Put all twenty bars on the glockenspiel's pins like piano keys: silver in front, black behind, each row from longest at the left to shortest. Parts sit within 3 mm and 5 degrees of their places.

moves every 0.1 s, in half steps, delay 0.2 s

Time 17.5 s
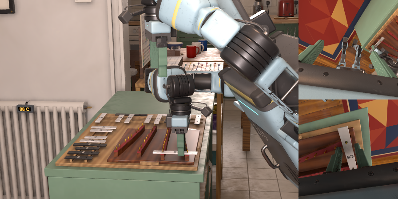C516 R522648616500600500483500401030e506606691 L504572555500600499486501599110e551553507

R496468531500522500500
R494476564500542500500
R493484594500562500500e543482600
R492492616502578501500
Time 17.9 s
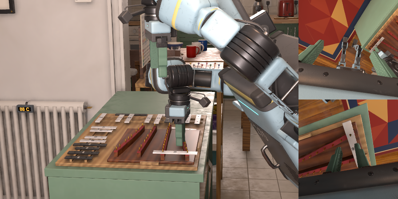C516 R521641621500600500471500404030e507602694 L504572555500600499486501599110e551553507

R494498625502584501500
R494500628500586500500
R494500628500586500500
R496500629503586499500
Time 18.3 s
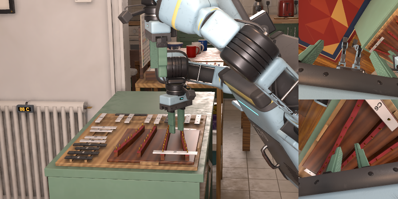C516 R520640647500600500422500437030e520600719 L504572555500600499486501599110e551553507

R498500630503586499500
R501500629500586500500
R502500627500586500500
R503500628503586499500
